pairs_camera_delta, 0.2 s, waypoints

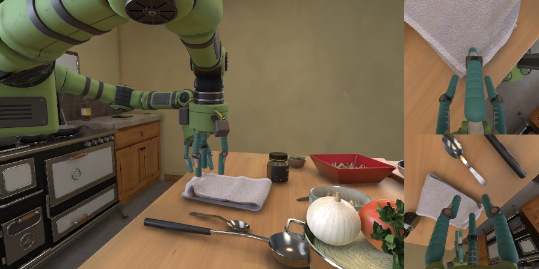R 13 74 588, -1 97 25, -70 17 -69, 45. L 3 98 811, 19 93 -31, -67 -11 -74, 65. Camera 271, 0 -99 -15

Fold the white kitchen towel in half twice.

R: position x=+3 y=-2 z=-5 rotation rx=-0.8 ry=+1.5 rz=-0.6 | L: position x=+1 y=+1 z=-1 rotation rx=-0.7 ry=-0.6 rz=-0.4
